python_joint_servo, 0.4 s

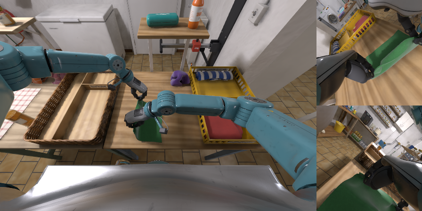R joints 61 18 -86 108 58 -45 -3, 320 114 106, 0 21 -98, 0 98 21, 2, tips 16 40 123, 21 57 125, 4 57 124. L joints 96 30 -114 87 110 -46 -44, 482 111 106, 0 20 -98, -1 98 20, 0, tips 14 -43 122, 21 -56 126, 4 -51 124. Torso joints 340. Base. Head 0 57. Camera 127 0 582, 54 0 -84, 0 -100 0
right.servo_j([1.066, 0.313, -1.494, 1.893, 1.019, -0.785, -0.044])
right.gripper.move(0.002)
right.move_thumb(0.016, 0.040, 0.123)
right.move_index(0.021, 0.057, 0.125)
right.move_middle(0.004, 0.057, 0.124)
left.servo_j([1.676, 0.532, -1.985, 1.519, 1.925, -0.809, -0.772])
left.gripper.move(0.000)
left.move_thumb(0.014, -0.043, 0.122)
left.move_index(0.021, -0.056, 0.126)
left.move_middle(0.004, -0.051, 0.124)
torso.move(0.340)
base.move(0.000, 0.000, 0.000)
head.move(0.001, 1.000)

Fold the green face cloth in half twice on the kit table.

right.servo_j([1.036, 0.446, -1.515, 1.959, 1.052, -0.660, -0.121])
right.gripper.move(0.000)
right.move_thumb(0.017, 0.050, 0.119)
right.move_index(0.020, 0.048, 0.121)
right.move_middle(0.004, 0.053, 0.123)
left.servo_j([1.702, 0.389, -2.045, 1.473, 1.892, -0.803, -0.649])
left.move_thumb(0.017, -0.054, 0.119)
left.move_index(0.020, -0.045, 0.121)
left.move_middle(0.004, -0.050, 0.123)
